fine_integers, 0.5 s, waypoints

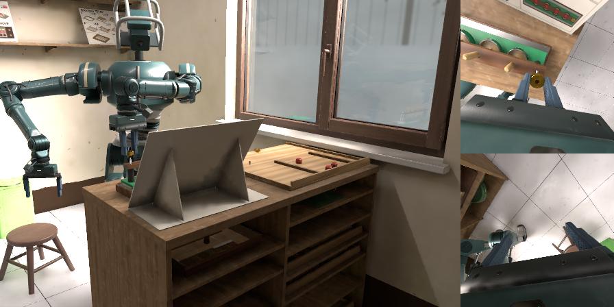R 281 -380 683, 0 0 -100, 0 -100 0, 110. L 590 1 933, 0 0 -100, 63 -78 0, 27. Base. Camera 1866 143 1244, -96 14 -25, 15 99 2
28118,-38028,68350,-31416,6,1,11000,58996,82,93292,-29579,-10530,7,2712,0,0,0

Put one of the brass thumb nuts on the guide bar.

28110,-38043,68346,-31416,12,0,11000,58970,71,92890,-29581,-10529,13,2116,2,-6,-1
